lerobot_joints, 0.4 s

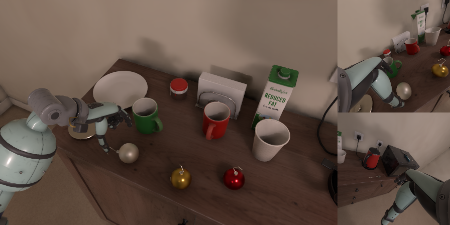R joints 120 20 -80 108 -94 100 -93, 454 6 1260, 0 0 -100, 100 0 0, 96, tips 15 -12 123, 21 106 124, 4 106 125, -13 107 122. L joints -24 36 66 121 55 -91 18, 294 605 979, 16 -19 -97, -78 -63 0, 55, tips 15 1 124, 15 -94 126, 6 -44 75, -10 -40 66. Torso joints 430. Camera 302 171 1561, 19 61 -77, 95 -33 -2
{"right_j1.pos": 120.3, "right_j2.pos": 19.9, "right_j3.pos": -79.8, "right_j4.pos": 108.4, "right_j5.pos": -94.3, "right_j6.pos": 99.6, "right_j7.pos": -92.6, "right_grip.pos": 100, "right_thumb_x.pos": 14.9, "right_thumb_y.pos": -11.9, "right_thumb_z.pos": 123.1, "right_index_x.pos": 21.1, "right_index_y.pos": 105.6, "right_index_z.pos": 124.2, "right_middle_x.pos": 3.9, "right_middle_y.pos": 106.2, "right_middle_z.pos": 125.3, "right_ring_x.pos": -12.6, "right_ring_y.pos": 106.7, "right_ring_z.pos": 121.6, "left_j1.pos": -23.6, "left_j2.pos": 35.8, "left_j3.pos": 66.0, "left_j4.pos": 120.5, "left_j5.pos": 55.0, "left_j6.pos": -91.2, "left_j7.pos": 18.3, "left_grip.pos": 57, "left_thumb_x.pos": 14.6, "left_thumb_y.pos": 1.3, "left_thumb_z.pos": 124.2, "left_index_x.pos": 14.8, "left_index_y.pos": -93.9, "left_index_z.pos": 125.7, "left_middle_x.pos": 6.2, "left_middle_y.pos": -43.5, "left_middle_z.pos": 74.5, "left_ring_x.pos": -10.1, "left_ring_y.pos": -40.4, "left_ring_z.pos": 66.2, "t1.pos": 429.6}

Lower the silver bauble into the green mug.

{"right_j1.pos": 120.3, "right_j2.pos": 19.9, "right_j3.pos": -79.8, "right_j4.pos": 108.4, "right_j5.pos": -94.3, "right_j6.pos": 99.6, "right_j7.pos": -92.6, "right_grip.pos": 100, "right_thumb_x.pos": 14.9, "right_thumb_y.pos": -11.9, "right_thumb_z.pos": 123.1, "right_index_x.pos": 21.1, "right_index_y.pos": 105.6, "right_index_z.pos": 124.2, "right_middle_x.pos": 3.9, "right_middle_y.pos": 106.2, "right_middle_z.pos": 125.3, "right_ring_x.pos": -12.6, "right_ring_y.pos": 106.7, "right_ring_z.pos": 121.6, "left_j1.pos": -20.4, "left_j2.pos": 29.6, "left_j3.pos": 64.2, "left_j4.pos": 124.1, "left_j5.pos": 45.8, "left_j6.pos": -89.6, "left_j7.pos": 32.7, "left_grip.pos": 57, "left_thumb_x.pos": 14.6, "left_thumb_y.pos": 1.2, "left_thumb_z.pos": 124.2, "left_index_x.pos": 14.8, "left_index_y.pos": -94.1, "left_index_z.pos": 125.7, "left_middle_x.pos": 6.2, "left_middle_y.pos": -43.5, "left_middle_z.pos": 74.6, "left_ring_x.pos": -10.1, "left_ring_y.pos": -40.6, "left_ring_z.pos": 66.1, "t1.pos": 429.6}
